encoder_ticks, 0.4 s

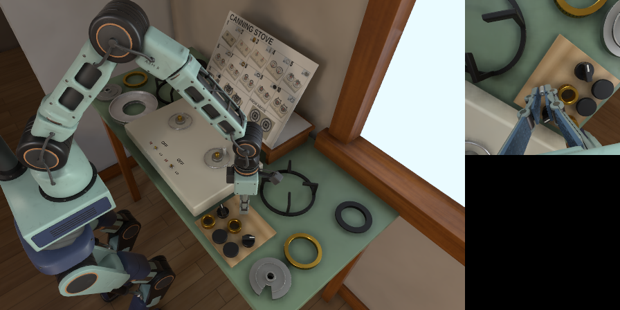R joints 31 36 -11 106 10 39 -8, 400 -308 50, 0 0 -100, -64 -76 0, 10. Torso joints 355. Base. Camera 28 -707 895, 42 51 -75, 78 -62 1
2402,2456,1924,3257,2162,2490,1961,10,355,0,0,2048

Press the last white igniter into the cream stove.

2353,2369,1924,3286,2131,2542,1974,0,355,0,0,2048
